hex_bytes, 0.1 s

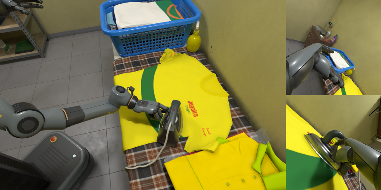R 39 672 357, 47 83 -30, 82 -54 -20, 0, tips 35 77 95, 30 111 120, 6 40 65, -13 37 59. L -492 297 717, 96 27 -4, -4 1 -100, 96, tips 17 13 122, 29 -106 124, 6 -107 125, -18 -107 121. Camera 711, -5 80 59, 100 6 0

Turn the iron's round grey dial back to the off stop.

7E8811817800800800FFF800800800800800800800800800800800800800800800800800800000800800800800800800800800800800800800
